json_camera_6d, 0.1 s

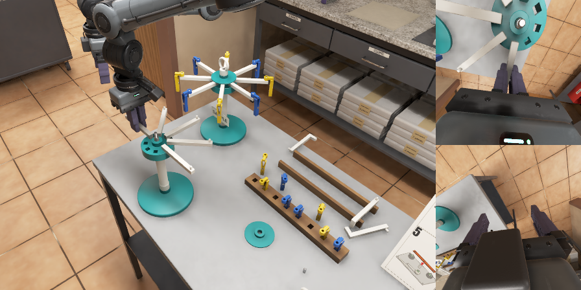R -369 -235 1094, -8 75 65, -39 -63 67, 94. L -210 -54 904, 0 73 68, -73 47 -50, 11. Base. Camera 1594, 0 -73 -68
{"right": {"position": [-0.369, -0.235, 1.094], "rotation": [-0.916, 0.200, -0.348, -0.393, -0.626, 0.673], "gripper": 0.094}, "left": {"position": [-0.210, -0.054, 0.904], "rotation": [0.688, 0.494, -0.531, -0.725, 0.473, -0.500], "gripper": 0.011}, "base": [0.000, 0.000, 0.000]}

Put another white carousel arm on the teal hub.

{"right": {"position": [-0.369, -0.235, 1.094], "rotation": [-0.916, 0.200, -0.348, -0.393, -0.626, 0.673], "gripper": 0.094}, "left": {"position": [-0.210, -0.051, 0.907], "rotation": [0.688, 0.494, -0.531, -0.725, 0.473, -0.500], "gripper": 0.000}, "base": [0.000, 0.000, 0.000]}
